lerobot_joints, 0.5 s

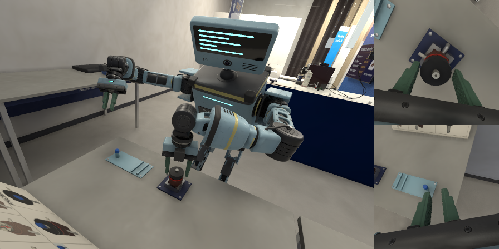R joints 116 69 -67 107 -86 67 1, 573 -312 197, 53 41 -74, 60 -80 -1, 19. L joints 119 17 -82 80 -92 97 -86, 564 66 75, 1 0 -100, -52 85 -1, 59. Torso joints 375. Base. Camera 947 310 486, -77 -46 -44, -57 81 13
{"right_j1.pos": 115.8, "right_j2.pos": 68.8, "right_j3.pos": -67.0, "right_j4.pos": 106.5, "right_j5.pos": -86.1, "right_j6.pos": 67.0, "right_j7.pos": 1.4, "right_grip.pos": 17, "left_j1.pos": 118.6, "left_j2.pos": 17.5, "left_j3.pos": -82.2, "left_j4.pos": 80.3, "left_j5.pos": -92.2, "left_j6.pos": 96.9, "left_j7.pos": -86.0, "left_grip.pos": 53, "t1.pos": 374.7, "forward.pos": 0.0, "left.pos": 0.0, "turn_left.pos": 0.0}

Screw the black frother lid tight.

{"right_j1.pos": 115.9, "right_j2.pos": 68.8, "right_j3.pos": -66.9, "right_j4.pos": 106.5, "right_j5.pos": -86.1, "right_j6.pos": 67.1, "right_j7.pos": 1.5, "right_grip.pos": 17, "left_j1.pos": 118.9, "left_j2.pos": 17.4, "left_j3.pos": -82.6, "left_j4.pos": 80.2, "left_j5.pos": -91.9, "left_j6.pos": 96.7, "left_j7.pos": -26.0, "left_grip.pos": 53, "t1.pos": 374.1, "forward.pos": 0.1, "left.pos": 0.0, "turn_left.pos": 0.0}
